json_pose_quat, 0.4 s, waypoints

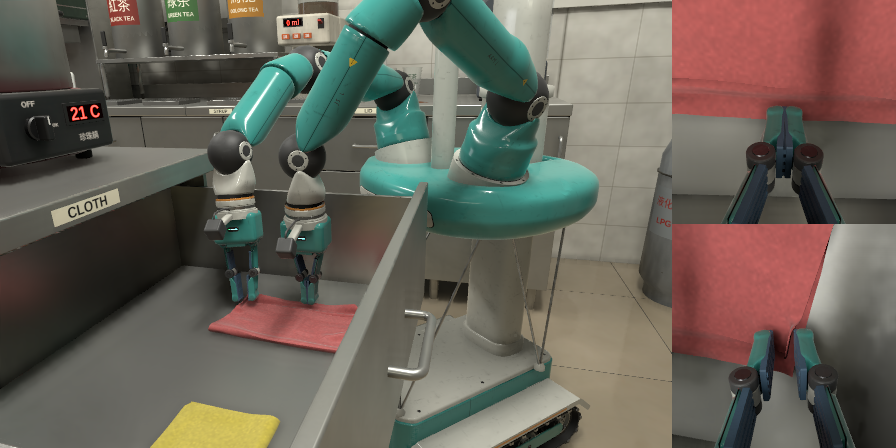R 592 122 637, 5 20 -98, 83 -56 -7, 15. L 499 182 632, 0 0 -100, 70 -71 0, 0. Camera 781 811 990, -45 -83 -32, -88 48 -3
{"right": {"position": [0.592, 0.122, 0.637], "rotation": [0.077, -0.880, -0.464, -0.069], "gripper": 0.015}, "left": {"position": [0.499, 0.182, 0.632], "rotation": [0.000, -0.925, -0.381, 0.001], "gripper": 0.000}}

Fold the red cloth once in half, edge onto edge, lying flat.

{"right": {"position": [0.593, 0.122, 0.631], "rotation": [0.072, -0.880, -0.465, -0.069]}, "left": {"position": [0.500, 0.182, 0.622], "rotation": [-0.001, -0.925, -0.380, 0.000]}}
